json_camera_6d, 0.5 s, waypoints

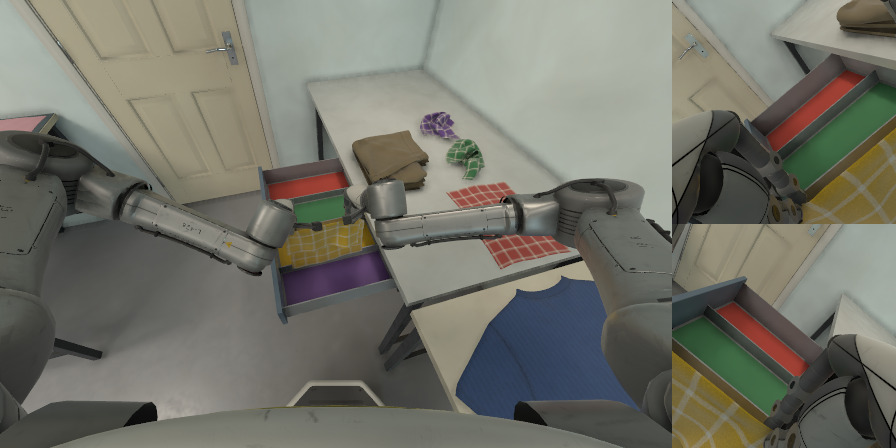R 47 -21 745, -3 55 84, -36 -79 50, 0, tips 17 40 135, 24 53 135, 7 59 136, -11 51 131. L -130 16 714, -3 54 84, 17 83 -53, 0, tips 18 -45 134, 27 -56 136, 6 -54 135, -11 -51 132. Base. Head 0 52. Camera 1470, 0 -62 -79
{"right": {"position": [0.047, -0.021, 0.745], "rotation": [-0.933, 0.286, -0.217, -0.358, -0.786, 0.505], "gripper": 0.000, "thumb": [0.017, 0.040, 0.135], "index": [0.024, 0.053, 0.135], "middle": [0.007, 0.059, 0.136], "ring": [-0.011, 0.051, 0.131]}, "left": {"position": [-0.130, 0.016, 0.714], "rotation": [0.985, -0.128, 0.115, 0.170, 0.830, -0.532], "gripper": 0.000, "thumb": [0.018, -0.045, 0.134], "index": [0.027, -0.056, 0.136], "middle": [0.006, -0.054, 0.135], "ring": [-0.011, -0.051, 0.132]}, "base": [0.000, 0.000, 0.000], "head": [-0.002, 0.900]}

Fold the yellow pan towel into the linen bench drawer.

{"right": {"position": [0.041, -0.037, 0.779], "rotation": [-0.934, 0.286, -0.216, -0.358, -0.779, 0.515], "gripper": 0.000, "thumb": [0.021, 0.074, 0.119], "index": [0.020, 0.035, 0.126], "middle": [0.006, 0.047, 0.130], "ring": [-0.011, 0.051, 0.131]}, "left": {"position": [-0.139, 0.003, 0.749], "rotation": [0.986, -0.123, 0.114, 0.166, 0.823, -0.543], "gripper": 0.000, "thumb": [0.021, -0.075, 0.119], "index": [0.021, -0.036, 0.127], "middle": [0.006, -0.044, 0.130], "ring": [-0.011, -0.051, 0.132]}, "base": [0.000, 0.000, 0.000], "head": [-0.002, 0.900]}
